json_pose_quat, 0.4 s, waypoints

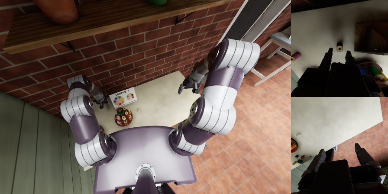R 386 -340 1132, 0 0 -100, 0 -100 0, 94. L 467 328 876, 0 0 -100, 4 -100 0, 43. Base. Camera 10 -6 1743, 51 -5 -86, -10 -100 0
{"right": {"position": [0.386, -0.340, 1.132], "rotation": [0.000, 1.000, 0.000, -0.001], "gripper": 0.094}, "left": {"position": [0.467, 0.328, 0.876], "rotation": [0.002, -1.000, -0.021, -0.002], "gripper": 0.043}, "base": [0.000, 0.000, 0.000]}

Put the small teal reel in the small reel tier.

{"right": {"position": [0.385, -0.340, 1.132]}, "left": {"position": [0.467, 0.327, 0.832]}}
